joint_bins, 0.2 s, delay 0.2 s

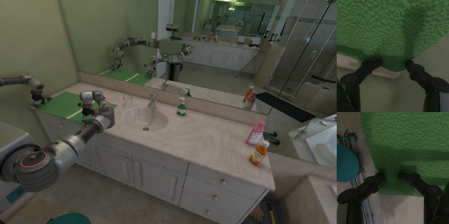R joints 84 -2 -91 53 -89 77 -126, 602 110 18, 1 17 -99, 100 0 1, 22, tips 0 -23 144, 23 99 133, 0 17 144, -23 99 132. L joints 101 60 -119 63 -101 75 -163, 595 644 19, 2 42 -91, -98 -18 -10, 37, tips 0 29 145, 23 -103 129, 0 -25 147, -23 -102 129. Torso joints 699. Base. Camera -76 -743 795, 78 25 -57, 35 -93 7

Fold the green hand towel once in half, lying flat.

128 128 128 128 128 128 128 40 128 128 129 128 128 127 128 128 128 128 128 127 128 128 128 128 128 128 128 68 128 128 128 128 128 128 128 128 128 128 128 128 128 128 128 128
